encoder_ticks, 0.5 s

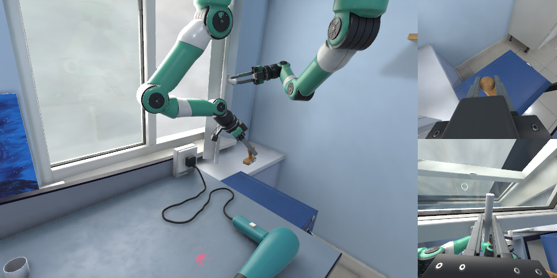R joints -21 42 69 -102 100 22, 326 173 437, -43 87 -26, 7 -26 -96, 17. L joints -46 -46 133 16 -46 -23, 105 23 198, 32 -61 -72, -89 -46 1, 30. Torso joints 276. Base. Camera -799 -34 587, 90 24 -37, 29 -95 8
1813,2522,2836,883,3189,2296,17,1528,1526,3566,2233,1520,1782,30,276,0,0,2048

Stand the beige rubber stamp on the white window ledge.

1812,2518,2841,892,3194,2301,10,1646,1463,3609,2141,1537,1952,25,277,0,0,2048
